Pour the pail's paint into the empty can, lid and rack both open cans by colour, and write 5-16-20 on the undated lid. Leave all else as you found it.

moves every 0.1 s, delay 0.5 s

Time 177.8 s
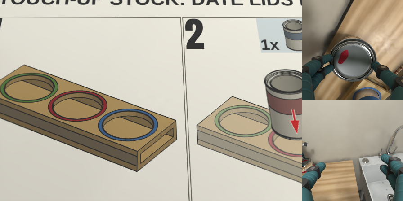C522 R608462282513534593599500486112t500435645i512564646m488564647e618503188 L520519360500600500548500412076t500546645i512451647m488454646e457468319 E528522

Lt500496500i500504500m500504500
Lt500485498i500512500m500512500
Lt500474495i500520499m500520498
L500500500t500471493i500520498m500524497
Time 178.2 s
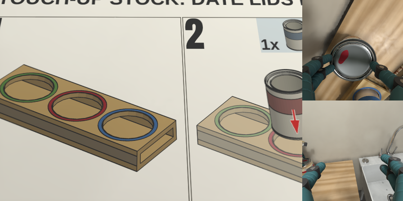C522 R608462282513534593599500486112t500435645i512564646m488564647e618503188 L520518360500600500548500412072t500543645i512451647m488456646e457468319 E528522

hold
hold
L500498500t500476495i500516499m500520498
L500497500t500479496i500513499m500518498
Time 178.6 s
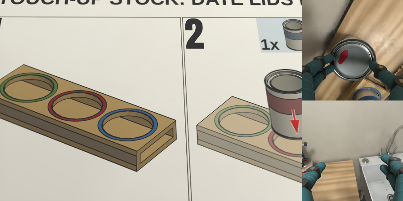C522 R608462282513534593599500486112t500435645i512564646m488564647e618503188 L520518359500600500548500412069t500542646i512456647m488456647e457468319 E528522

L500495500t500481496i500512499m500517498
L500493500t500483497i500511499m500516498
Lt500484497i500510499m500515498
Lt500485498m500514499
